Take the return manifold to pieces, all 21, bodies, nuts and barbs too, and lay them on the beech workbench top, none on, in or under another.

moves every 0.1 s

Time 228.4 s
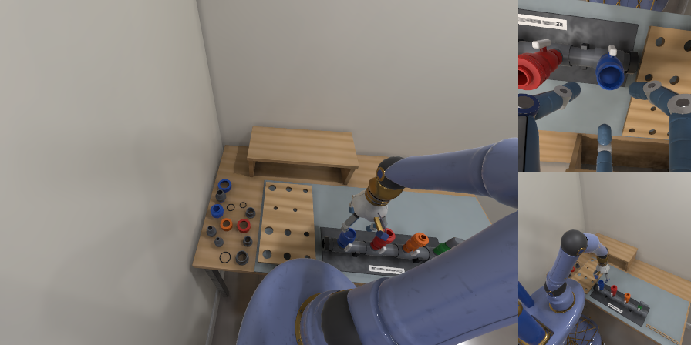C552 R580659325499600500413499550063t500461647i534520646m466520647e577537270

R552487485499507499500
R550490486500506499500
R538502490500505499500
R523514494
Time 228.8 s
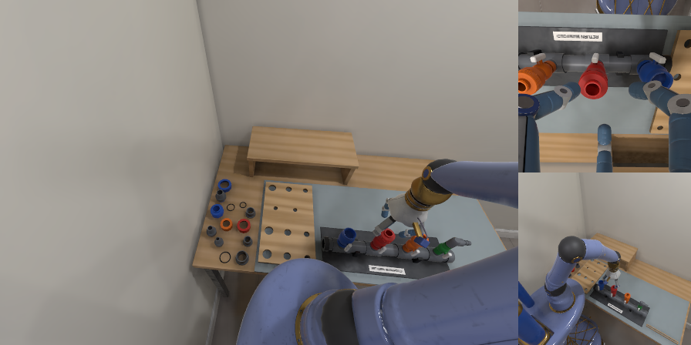C552 R599656320499600501418499557063t500461647i534520646m466520647e581538263

R509513498
R502505500
hold
R500500500
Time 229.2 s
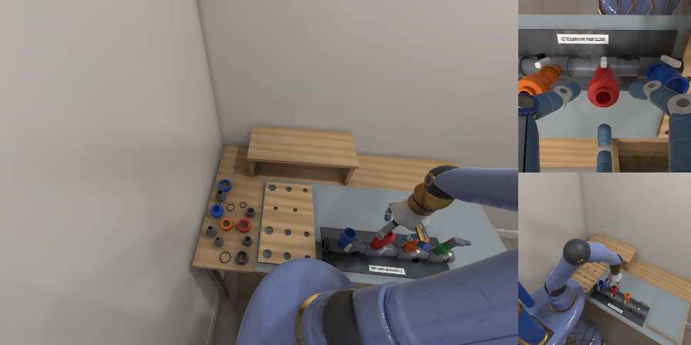C552 R601659319500600500418500558063t500461647i534520646m466520647e584540264

R500502500
R500511500
R500520500e516510508
R500525501e518512510
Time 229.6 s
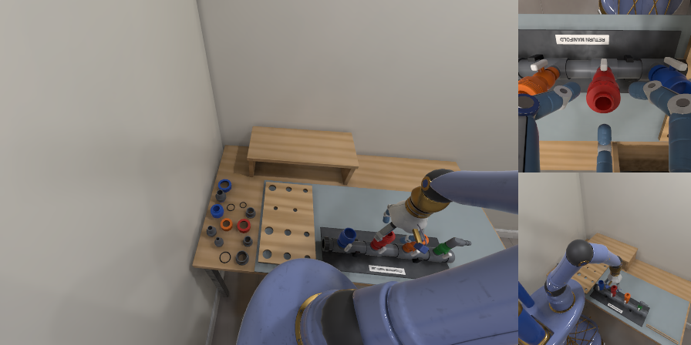C552 R602664319500600500418500558063t500461647i534520646m466520647e587542266

R499524500
R499514500
hold
R500500500
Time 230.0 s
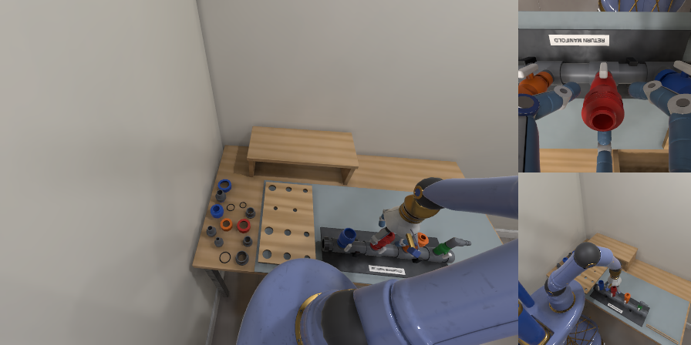C552 R601670319500600500418500558063t500461647i534520646m466520647e591545269

Rt500503500i498499500m503499500
Rt500509500i493496500m508496500
Rt500512500i490494500m511494500
Rt500511500i490494500m510494500
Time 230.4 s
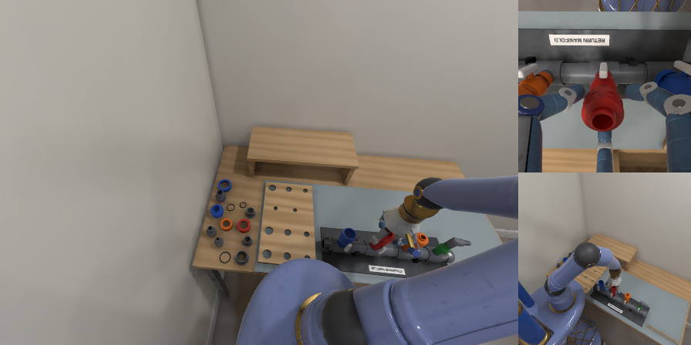C552 R601671319500600500418500558049t500468647i529517646m472517647e591545269

Rt500501500i496498500m505497500
Ri496498500m500499500
Rt500513495i488493495m514492494
Rt500525490i476486487m526485486
Rt500533484i467481478m535480476
Rm534479477
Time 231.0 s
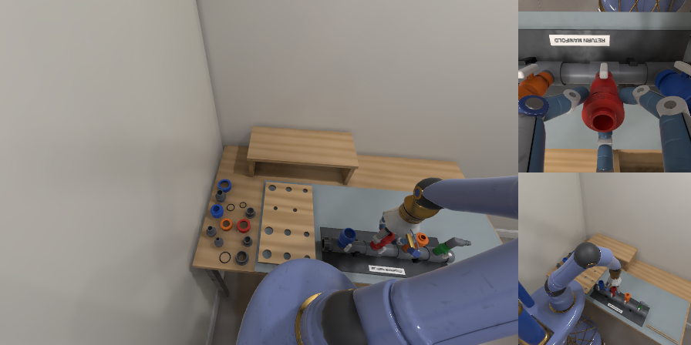C552 R601671319500600500418500558039t500471647i522514646m477515646e591545269

hold
Rt500530485i469480479
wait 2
R500497500
R500495500
R500493500500500500500
R500490501
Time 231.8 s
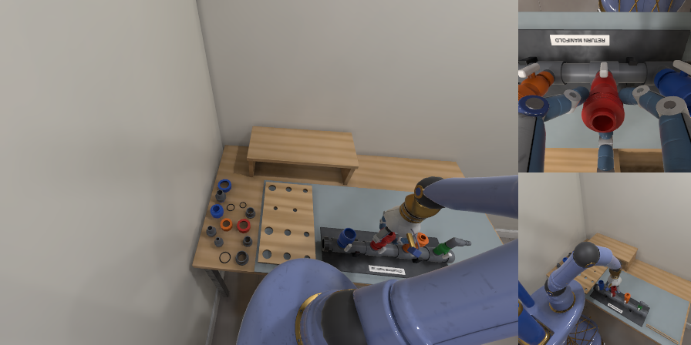C552 R601670319500600500418500558038t500472646i523513645m477515646e590544268

R499489500i469480479m532477477
R500489500
R500489499
R500489500
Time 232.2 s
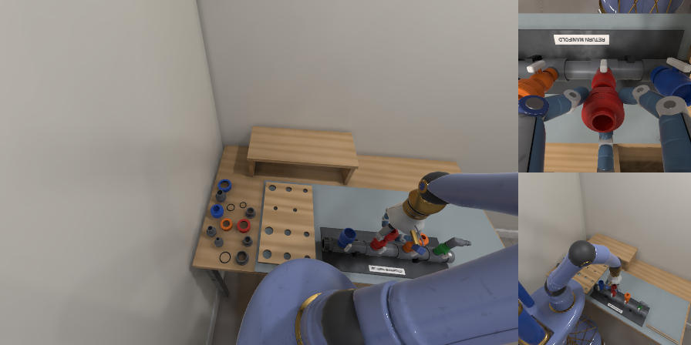C552 R601664319500600500418500558038t500472646i523513646m478515646e587542266

R500493500m531476478
hold
hold
hold
R496487501
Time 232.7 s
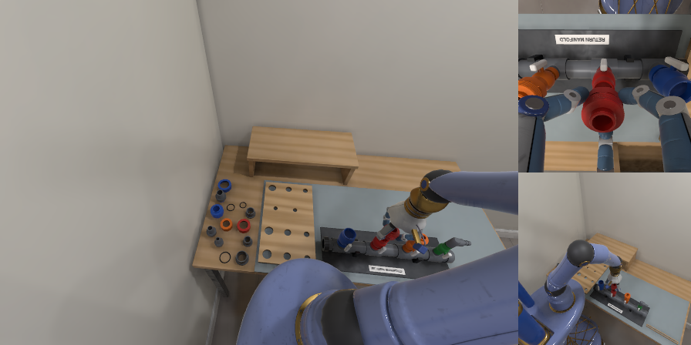C552 R601663319500600500418500558038t500471646i523513645m477515646e586541265

R490477503500499500500
R473480506500498500500
R458491510500496500500m531475477
R448500512500495500500
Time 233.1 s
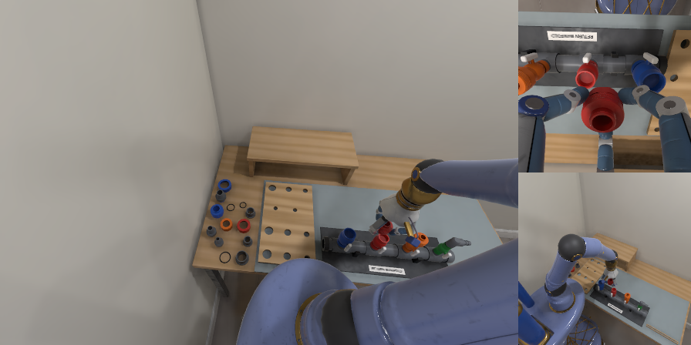C552 R591656322501600500417500555038t500471646i522513645m477515646e577537265

R446507511500495501500e489498515
R445511510500494501500e494500518
R445512509500494501500
R445511508500495501500
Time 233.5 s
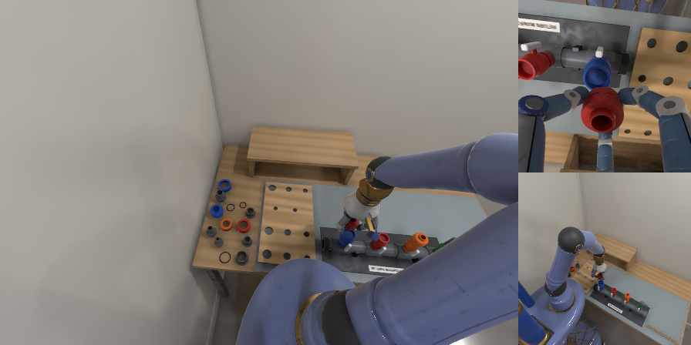C552 R569660326501600500413501549038t500471646i522513645m477514646e572536273

R444511507500495501500
R444511506500494501500i470481480
R444511504500495502500
R444512503500495502500
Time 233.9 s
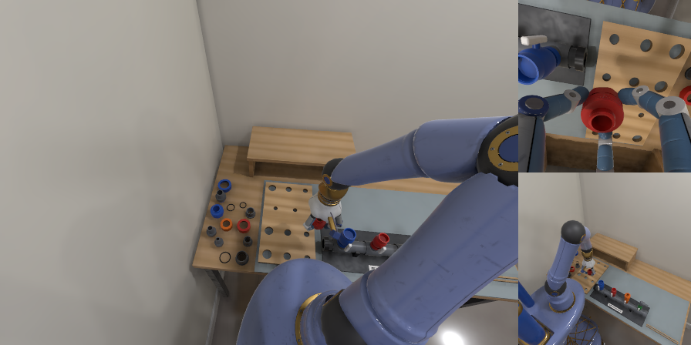C552 R546665328501600500409501542038t500471646i522513645m477514646e567537284

R445511502500495501500i471481480m531474477
R443511501500494501500e481510531
R444511499501494501500e479511530
R445511498501495501500e475511529
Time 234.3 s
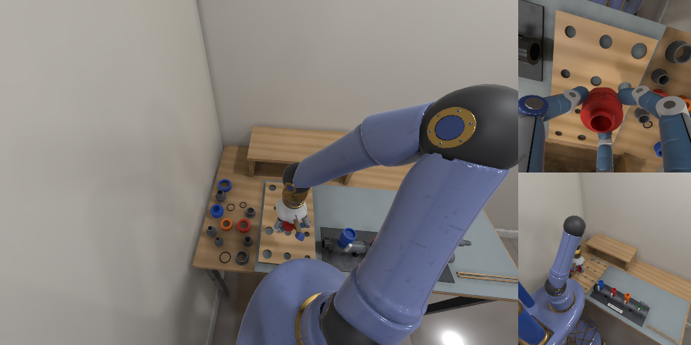C552 R523669329501600500406501535038t500471647i522513645m477514646e558541297

R444511496500495501500e470512528
R445511495500495501500i472481482
R446511494500495501500
R446511493500495501500
